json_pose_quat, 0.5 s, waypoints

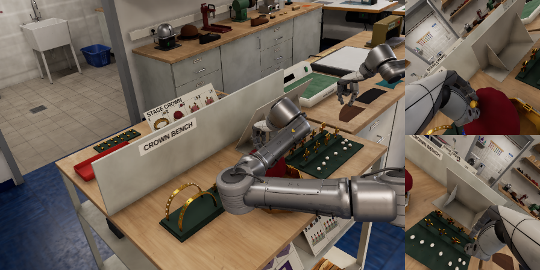R 541 -357 1129, 0 0 -100, 100 0 0, 6, tips 16 34 135, 17 66 135, 7 47 81, -11 43 72. L 639 40 1069, 5 3 -100, -97 24 -4, 14, tips 16 -36 134, 25 -66 135, 6 -66 135, -11 -62 131. Base. Camera -81 898 1797, 68 -53 -50, -66 -74 -11
{"right": {"position": [0.541, -0.357, 1.129], "rotation": [0.002, -0.706, -0.708, 0.001], "gripper": 0.006, "thumb": [0.016, 0.034, 0.135], "index": [0.017, 0.066, 0.135], "middle": [0.007, 0.047, 0.081], "ring": [-0.011, 0.043, 0.072]}, "left": {"position": [0.639, 0.040, 1.069], "rotation": [0.029, -0.614, 0.788, -0.001], "gripper": 0.014, "thumb": [0.016, -0.036, 0.134], "index": [0.025, -0.066, 0.135], "middle": [0.006, -0.066, 0.135], "ring": [-0.011, -0.062, 0.131]}, "base": [0.000, 0.000, 0.000]}

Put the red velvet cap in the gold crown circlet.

{"right": {"position": [0.541, -0.357, 1.130], "index": [0.016, 0.067, 0.135]}, "left": {"position": [0.587, 0.030, 1.062], "rotation": [0.030, -0.613, 0.789, 0.005], "gripper": 0.000, "thumb": [0.015, -0.048, 0.130], "index": [0.024, -0.058, 0.133], "middle": [0.006, -0.062, 0.134]}}
